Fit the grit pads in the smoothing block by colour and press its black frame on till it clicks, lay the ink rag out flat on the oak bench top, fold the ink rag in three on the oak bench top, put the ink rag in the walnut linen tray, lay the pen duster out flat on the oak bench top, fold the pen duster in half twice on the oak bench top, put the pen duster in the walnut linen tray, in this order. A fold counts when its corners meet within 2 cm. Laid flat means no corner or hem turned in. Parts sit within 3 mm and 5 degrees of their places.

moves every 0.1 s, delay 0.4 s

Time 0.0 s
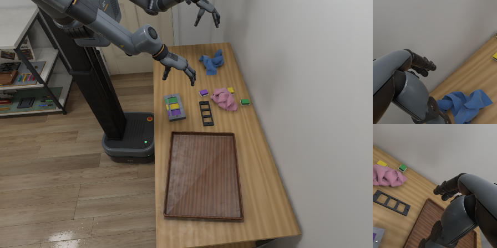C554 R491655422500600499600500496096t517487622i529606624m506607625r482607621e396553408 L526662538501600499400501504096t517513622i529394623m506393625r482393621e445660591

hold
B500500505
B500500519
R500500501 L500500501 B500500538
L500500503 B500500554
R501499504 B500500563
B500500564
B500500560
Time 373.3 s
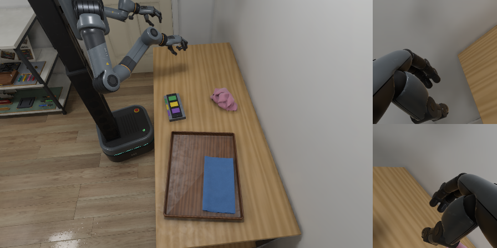C554 R488691517532594512584466543039t517519623i526575624m506575624r487540567e412662423 L449691596540590515411542484040t517481624i526425625m506425625r487460567e322664614

L500500501 B500500462
B500500469
L499500501 B500500475
B500500482
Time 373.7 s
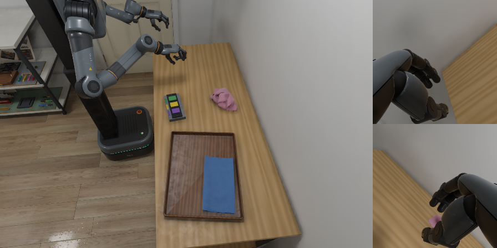C554 R486691496534594507590466529039t517519623i526575624m506575624r487540567e395662416 L461691581542590508409542499040t517481624i526425625m506425625r487460567e339664620

R500500501 L499500501500499500500 B500500489
hold
hold
B500500500
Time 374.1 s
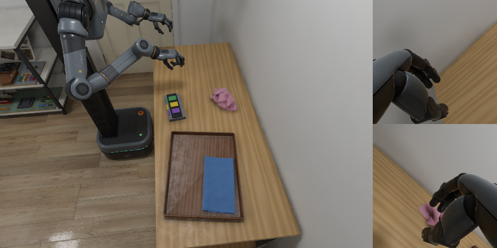C554 R484691485534594504592466520039t517519623i526575624m506575624r487540567e385662413 L466691572543590504410542507040t517481624i526425625m506425625r487460567e349663621

R501500500
R502501500
R506503500500502502500
R510505501500503503500
R517507501501504504500
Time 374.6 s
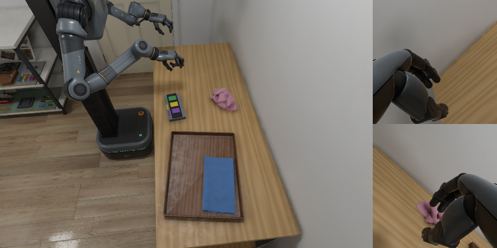C554 R484691484534594503592466519039t517519623i526575624m506575624r487540567e383662413 L466691571543590504410542508040t517481624i526425625m506425625r487460567e351664621

R523510501501506505500
R529513501501507507500
R533517500501508509500
R536521500501510509500
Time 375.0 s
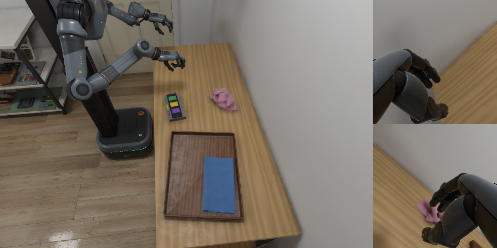C554 R486692484532595502593468517039t517519623i526575624m506575624r487540567e385664414 L466691571543590504410542508040t517481624i526425625m506425625r487460567e351664621

R537522501501510510500e537506523
R536523501501510510500
R537524500501510509500
R536526500501511509500
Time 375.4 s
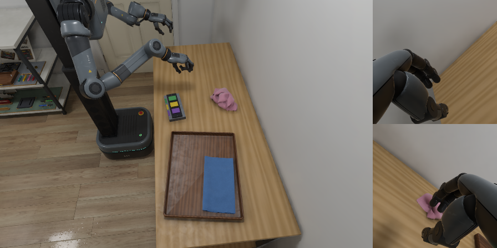C554 R497698484522598501597478507039t517519623i526575624m506575624r487540567e397668421 L466691571543590504410542508040t517481624i526425625m506425625r487460567e351664621

R535526500501511510500
R532526501501510509500
R530525501501509508500
R525523500500506505500
